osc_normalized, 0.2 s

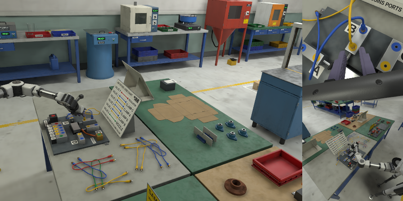R 914 120 107, 40 47 -78, 77 -64 0, 26. Base. Camera 759 -1545 1003, 34 84 -43, 93 -35 5

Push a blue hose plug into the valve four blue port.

[-0.034, -0.040, 0.141, 0.000, 0.000, 0.000, 0.52, 0.000, 0.000, 0.000]
